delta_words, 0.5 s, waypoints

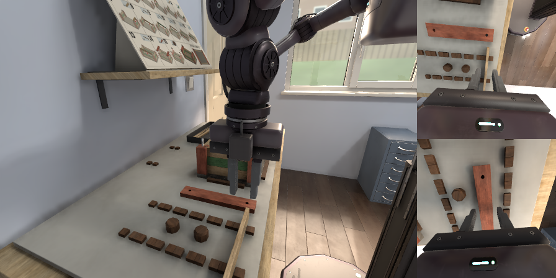R 218 278 919, 0 100 0, 37 0 93, 48. L 58 205 298, 0 100 0, 93 0 -37, 26. Camera 323, -1 34 94, 100 3 0

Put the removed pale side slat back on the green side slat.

R away 1 tipaway 0 L left 20 down 50 near 55 tipaway 0
